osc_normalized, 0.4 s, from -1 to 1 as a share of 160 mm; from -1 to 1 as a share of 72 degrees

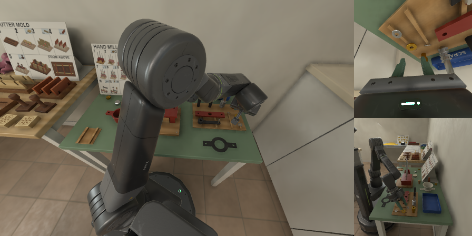R -221 -610 69, -6 -60 -80, 100 -9 0, 42. Base. Head -61 50. Camera -135 -69 525, 31 -56 -77, -88 -48 0

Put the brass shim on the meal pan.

[-0.006, 0.006, -0.197, 0.000, 0.000, 0.000, 0.24, 0.000, 0.000, 0.000, 0.000, 0.000]
